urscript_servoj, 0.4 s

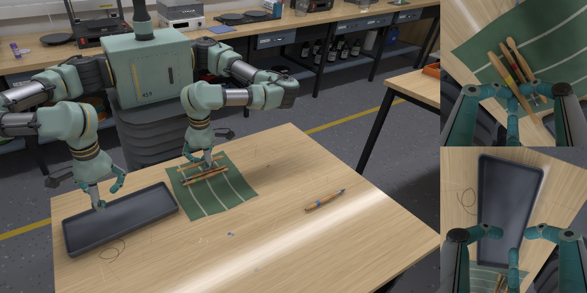R joints 99 55 -91 117 -120 114 39, 430 -269 76, 0 1 -100, -97 26 0, 37, tips 0 -27 133, 23 13 133, -23 13 133. L joints 85 19 -81 119 -134 123 55, 383 34 34, 0 0 -100, 100 -3 0, 10, tips 0 18 133, 8 -6 131, -8 -6 131. Torso joints 285. Base. Camera 1013 -231 628, -70 37 -61, 47 88 0
servoj([1.7218, 0.9672, -1.5835, 2.0496, -2.0996, 1.9886, 0.6882]) # right
rq_move(188) # right
set_thumb([0.000, -0.027, 0.133]) # right
set_index([0.023, 0.013, 0.133]) # right
set_middle([-0.023, 0.013, 0.133]) # right
servoj([1.4770, 0.3389, -1.4151, 2.0818, -2.3340, 2.1400, 0.9676]) # left
rq_move(238) # left
set_thumb([0.000, 0.018, 0.133]) # left
set_index([0.008, -0.006, 0.131]) # left
set_middle([-0.008, -0.006, 0.131]) # left
set_torso([0.285])
set_base([0.000, 0.000, 0.0000])

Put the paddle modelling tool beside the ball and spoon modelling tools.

servoj([1.4550, 0.3405, -1.4309, 2.0867, -2.3546, 2.1245, 0.9776]) # left
rq_move(255) # left
set_thumb([0.000, 0.015, 0.131]) # left
set_index([0.007, -0.004, 0.130]) # left
set_middle([-0.007, -0.004, 0.130]) # left
set_base([0.000, 0.000, -0.0002])
